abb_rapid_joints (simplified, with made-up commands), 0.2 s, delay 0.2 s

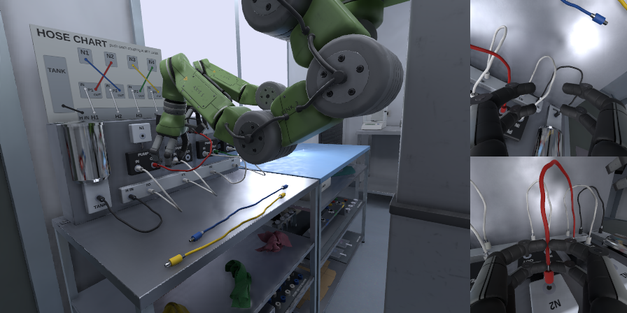R joints -11 26 61 32 139 148 50, 611 -19 1095, 5 31 -95, 0 95 31, 1, tips 18 -10 131, 18 8 131, -18 9 130, -18 -10 130. L joints -4 -37 87 77 53 -140 -5, 476 178 1033, 31 0 -95, -45 88 -15, 37, tips 19 26 130, 18 -26 131, -18 -26 131, -18 26 130. Torso joints 749. Base. Camera -105 571 1163, 63 -75 -18, -77 -64 -5
T_ROB_R: MoveAbsJ [-11.0,26.3,61.4,32.3,138.8,147.5,50.0], v10, fine, tool0;
T_ROB_R: g_MoveTo 1.2;
T_ROB_R: Set_thumb [18.5,-9.5,130.6];
T_ROB_R: Set_index [18.4,7.6,130.7];
T_ROB_R: Set_middle [-18.4,8.9,130.3];
T_ROB_R: Set_ring [-18.4,-9.9,129.9];
T_ROB_L: MoveAbsJ [-3.6,-36.6,86.5,76.8,52.8,-139.8,-4.6], v10, fine, tool0;
T_ROB_L: g_MoveTo 36.6;
T_ROB_L: Set_thumb [18.9,26.4,130.4];
T_ROB_L: Set_index [18.4,-26.3,130.6];
T_ROB_L: Set_middle [-18.4,-26.0,130.6];
T_ROB_L: Set_ring [-18.4,26.1,130.4];
Set_torso [749.2];
Set_base [0.0,0.0,0.0];

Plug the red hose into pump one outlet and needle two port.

T_ROB_R: MoveAbsJ [-10.6,31.3,56.2,31.4,140.5,145.1,51.8], v150, fine, tool0;
T_ROB_R: g_MoveTo 0.0;
T_ROB_R: Set_thumb [18.5,-3.9,127.3];
T_ROB_R: Set_index [18.4,-1.8,125.5];
T_ROB_R: Set_middle [-18.4,0.6,125.9];
T_ROB_R: Set_ring [-18.4,-1.6,125.6];
T_ROB_L: Set_thumb [18.9,26.3,130.4];
T_ROB_L: Set_index [18.4,-26.4,130.5];
T_ROB_L: Set_middle [-18.4,-26.1,130.5];
T_ROB_L: Set_ring [-18.4,26.2,130.4];
